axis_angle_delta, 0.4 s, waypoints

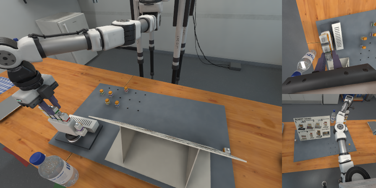R 922 -131 241, 0 -1 -100, -99 -14 0, 21. Base. Camera 1057 318 591, -63 -34 -70, -41 91 -8

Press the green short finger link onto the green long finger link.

position: 0.0 0.0 0.2; rotation: 0.10 0.99 0.03 0.2; gripper: 3.6
base: 0.0 0.0 0.0
